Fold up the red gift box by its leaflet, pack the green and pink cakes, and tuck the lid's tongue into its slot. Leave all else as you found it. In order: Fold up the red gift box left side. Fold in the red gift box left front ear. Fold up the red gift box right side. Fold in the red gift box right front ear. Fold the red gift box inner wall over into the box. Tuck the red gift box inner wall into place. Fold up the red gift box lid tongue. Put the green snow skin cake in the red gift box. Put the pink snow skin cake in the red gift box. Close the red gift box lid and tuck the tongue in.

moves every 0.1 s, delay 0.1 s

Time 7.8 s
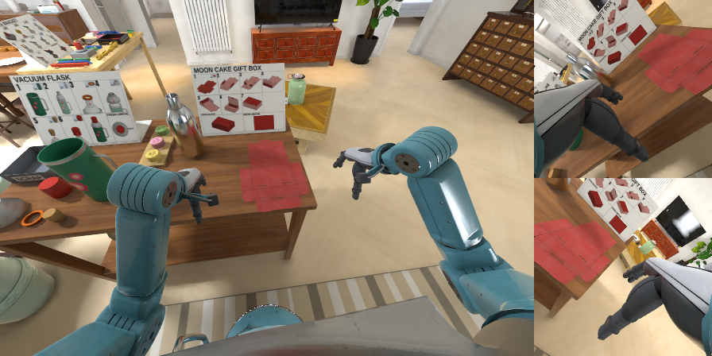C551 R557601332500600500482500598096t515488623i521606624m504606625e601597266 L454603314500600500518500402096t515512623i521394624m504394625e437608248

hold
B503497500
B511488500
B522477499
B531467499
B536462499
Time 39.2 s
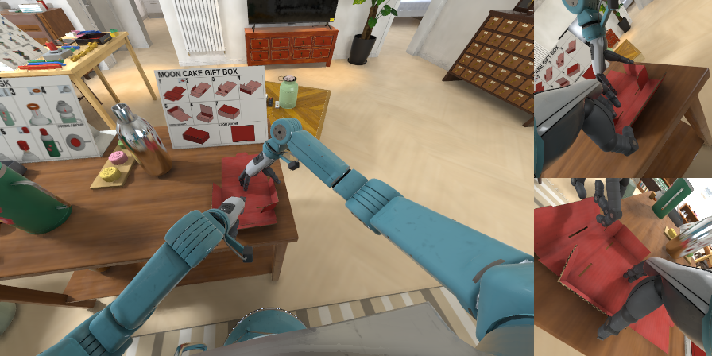C550 R495626346514599503402515486096t516488623i521606624m504607625e558584300 L479618307501600507483507402027t515481606i516423608m506456574e424608241

L495485524500498500500e502491523
L495489524500496500500t500502500e498488524
Rm502499500 L495494524500495500500e495488522
L495498523500495500500t500502500
L495499523500496500500
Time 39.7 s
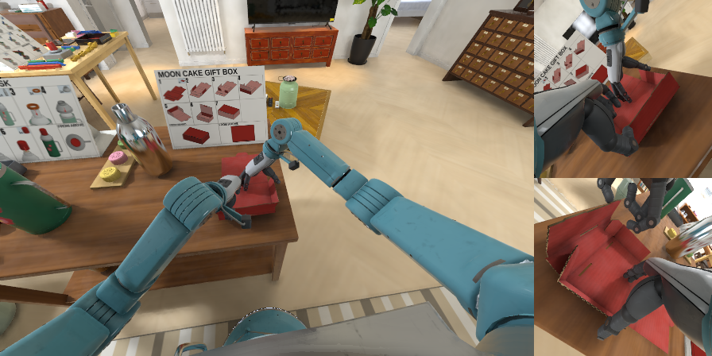C550 R495626346514599503402515486096t516488623i521606624m504607625e558584300 L476611318501600507488507401028t515482606i516423608m506456574e424603253

Rt499500500 L496499522501496500500t500501500e497490514
Rm502498501 L495501521501495500500t500501500e492488515
L495504519500496500500
Rt500501500m502498502 L496505517500498500500
Rm502498502 L498503508
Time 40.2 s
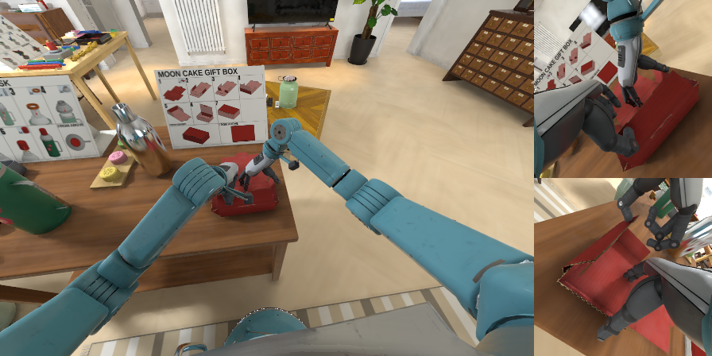C550 R495626346515599503402515486096t515487623i521606624m504607624e558584300 L474611329500600507496507400029t515484607i516423608m506456574e423598260

L498495485501502499500
L498488465502506498500t501500500
Rm501497501 L496491465503515497500
L495498475504524495500
L493501480505528494500
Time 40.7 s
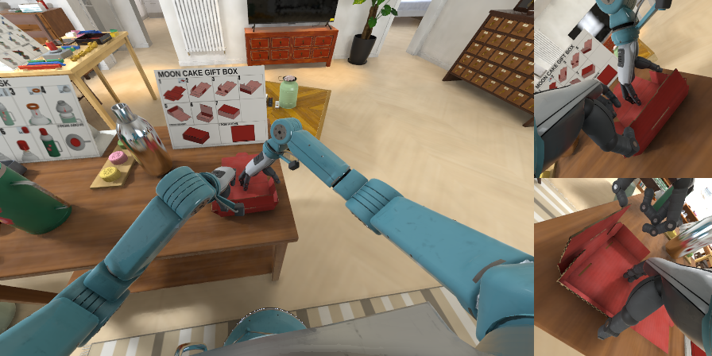C550 R495626346514599503402514486096t515488623i521606624m504607625e558584300 L473608321503599510486510401029t516484607i516423608m506456574e417600255

L492501481506529493500
L492501481506529493500
L492502481506529493500
Rm502497502 L492502481506529493500e467481478
L492502481505529493500
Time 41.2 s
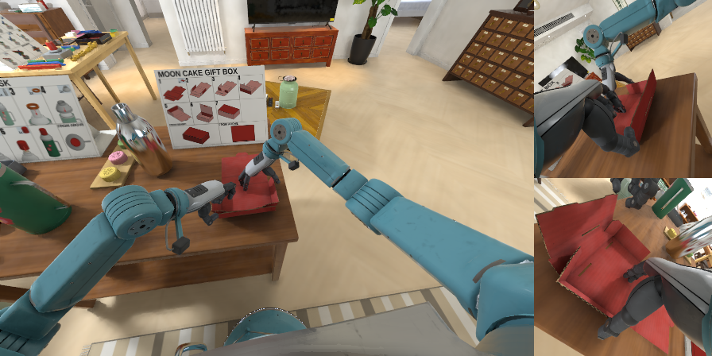C550 R495626346514599503402514486096t515488623i521606624m504607625e558584300 L470609311521597514441524423029t517484607i516423608m506456574e396595240

L492501482505529493500
L491501483505529493500
L491501483506528493500e491492496
L492501483506528493500
L493500483506529493500
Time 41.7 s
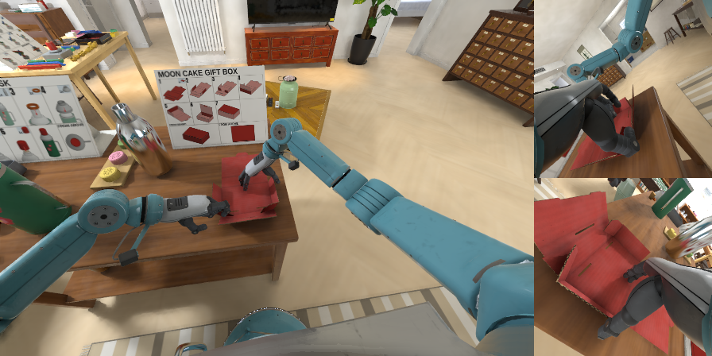C550 R494626346514599503402514486096t515488623i521606624m504606626e558584300 L466609301538592509415538465029t517484607i516423608m506456574e385586234

L494499485505527494500
L497500491503516496500
hold
Rm501497500
L500500500
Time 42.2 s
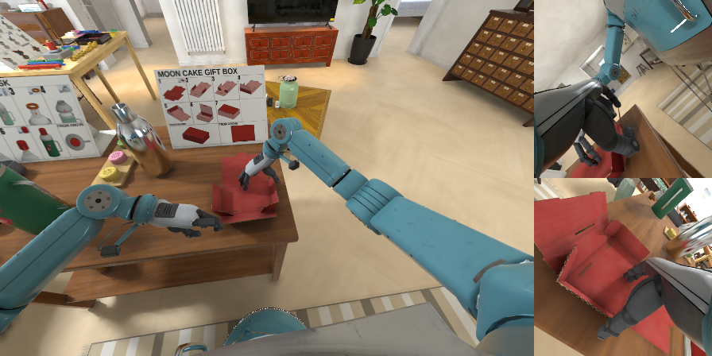C550 R495625346514599503402514486096t515488623i521606624m504606626e558584300 L464609295547588501412547499029t517484607i516423608m506456574e386587236

hold
hold
hold
Rm501497502
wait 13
Rm502497502
hold
hold
hold
hold
Rm501497501
hold
hold
hold
hold
hold
Lt500500502i500499503m500500501
Rm501497500 Lt501506510i500491512m499498516
Lt501515516i502481517m498484537
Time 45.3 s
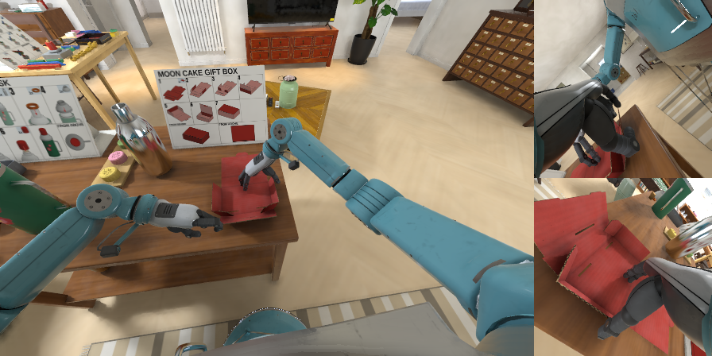C550 R494625346514599503402514486096t515488623i521606624m504606626e558584300 L464609294547588501412547499030t516484607i516422608m506456575e386587236

Lt500523513i503476511m498451546
Lt499522506i505486504m499442532
Lt500514501m500462513
Rm501497502 Lt498505500i502497500m500480501
Lt498502500m500491500
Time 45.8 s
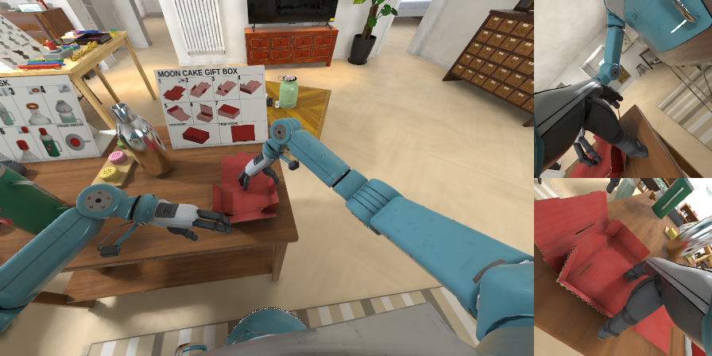C550 R495626346514599502402515486096t515488623i521606624m504607624e558584300 L464609294547588501412547499096t517511623i520397625m504402626e386587236

hold
Rm502497502 L500501501500501500500t500499500i500504501m500500499
L499509498500503499500t500493501i500510501m500508499
L498519494500506497500t500488501i500512501m500511500
L499525496500508497500t500485501i500512500m500512500
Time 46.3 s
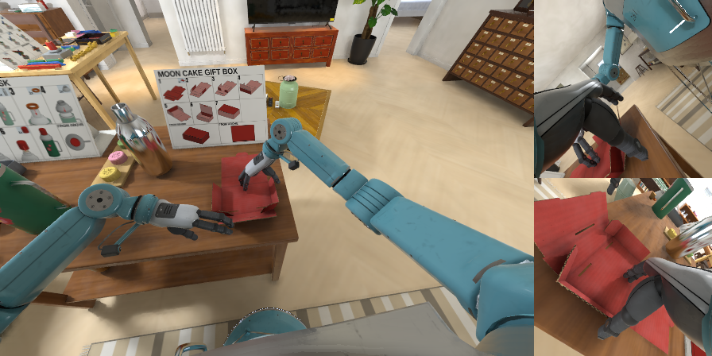C550 R494625346514599503402514486096t515488623i521606624m504606625e558584300 L464610294548588500412548501096t515510624i521399625m504397625e387587236

L500526501500509498500t500487500i500511500m500512500
L498519513500510500500t500487500i500511500m500512500
Rm501497501 L495508526500511501500t500494500i500505500m500511500
L494498533500511501500t500494500i500505500m500505500
L495493532499511500500t500499500i500501500m500499500
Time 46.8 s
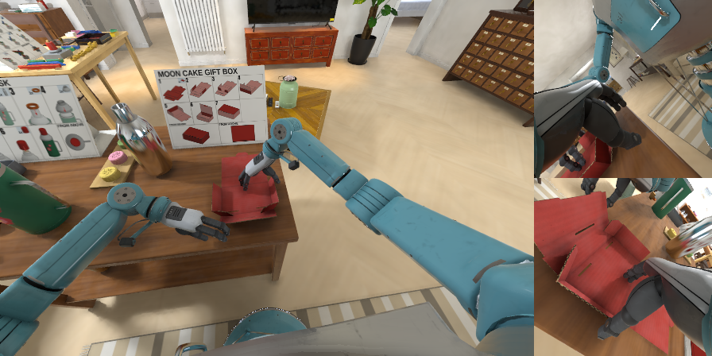C550 R495625346514599503402514486096t515488623i521606624m504606626e558584300 L463620298550586491415550516058t515490624i521417625m504416625e394591244

L496493530500511501500t500495500i500504500m499500500
L497495528500510501500t500495500m500501500
L498497524500507501500t500495500i500503500m500503500
L499500518500504501500t500501500i500499500
L503502512i500499500m500502500
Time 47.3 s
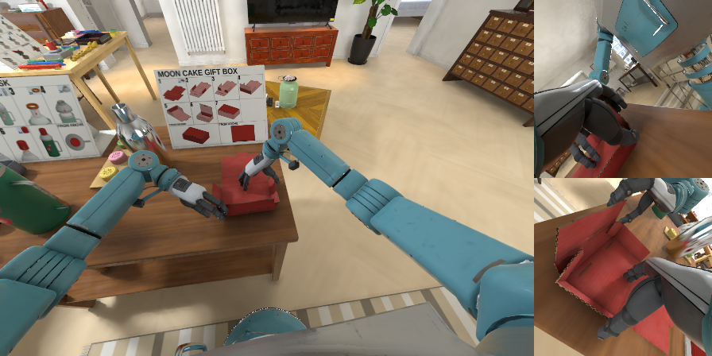C550 R494625346514599503402514486096t515488623i521606624m504606625e558584300 L461617313547586482420551531050t515484624i521421625m504418625e405586264

L508502508501500502500m500502500
L511501505
L512500503
L511501502
L508501501t499500500
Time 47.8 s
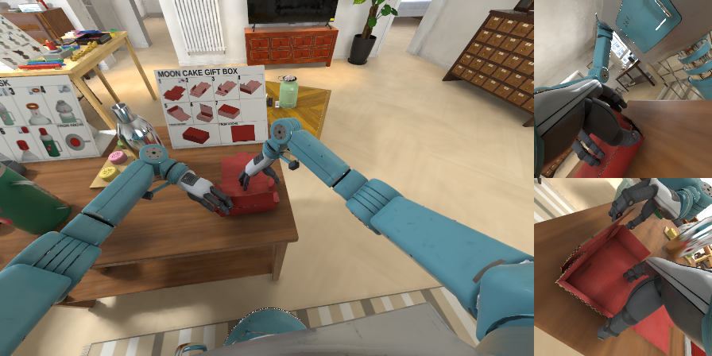C550 R495625346514599503402514486096t515488623i521606624m504606625e558584300 L465618317545587482419549533052t516487624i521420625m504420625e409584269

L504501501
hold
Lm499501500
hold
hold
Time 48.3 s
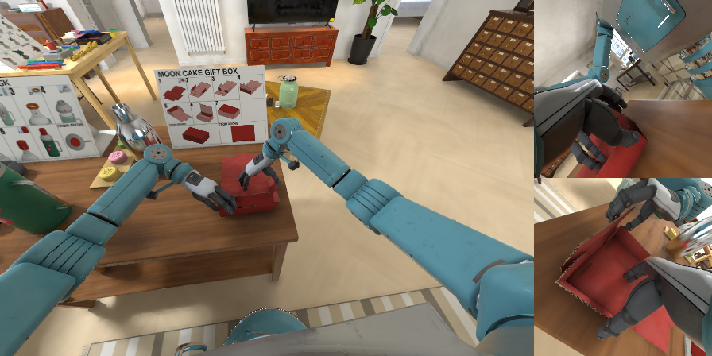C550 R495625346514599503402514486096t515488623i521606624m504606625e558584300 L467618317545587482419549533052t515487624i521420625m504420625e410585269

hold
Rm501497501 Lm500499500
hold
Lt499499500
Rt503516502
Rt503518502
Rt503519501
Rt503520498
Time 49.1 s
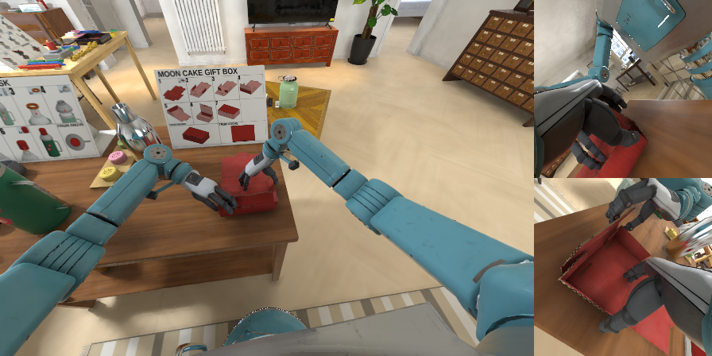C550 R495626346514599503402515486093t517499624i521606624m504607625e558584300 L467618317545587482419549533052t515487624i521420625m504419625e410585269

Rt504520496
Rt503513497
Rt502504500
Lm501500500
hold
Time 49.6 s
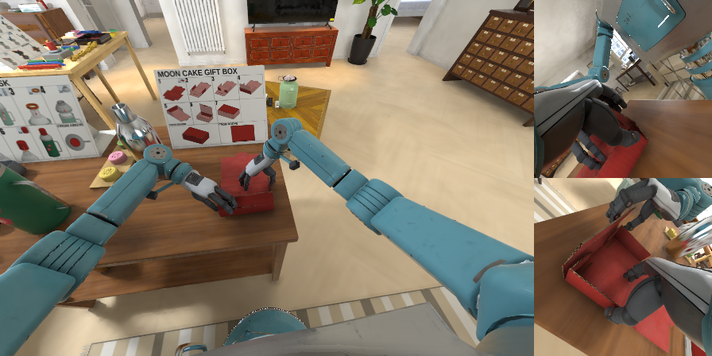C550 R495626346514599503402514486078t520515623i521606624m504608625e558584300 L467618317545587482419549533052t515487624i521420625m504419625e410585269

Rt498488502 Lm500501500
Rt498485501
Rt497485500
Rt500497500
Rt501504500
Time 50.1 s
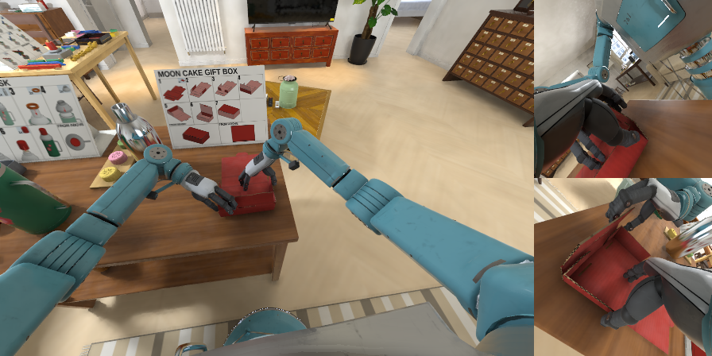C550 R495626346514599502402514486091t518500625i521606624m504607625e558584300 L467618317545587482419549533052t515487624i521420625m504419625e410585269

Rt501507500
Rt501509499 L501501502500498500500
Rt501510499 L501502504500496500500
Rt501510498 L500502506500494501500
Rt500505499 L500501506500493502500
